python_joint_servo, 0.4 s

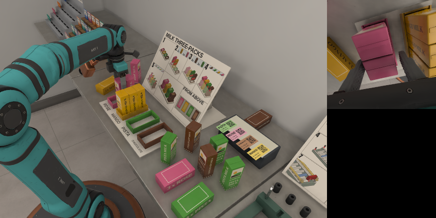R joints -41 -15 116 0 79 -138, 391 285 107, 1 0 -100, -2 -100 0, 66. Base. Camera 80 -555 694, 42 64 -64, 84 -54 0
arm.servo_j([-0.715, -0.268, 2.029, -0.004, 1.373, -2.409])
arm.gripper.move(0.066)
base.move(0.000, 0.000, 0.000)

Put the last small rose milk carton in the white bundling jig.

arm.servo_j([-0.713, -0.271, 1.959, -0.004, 1.446, -2.402])
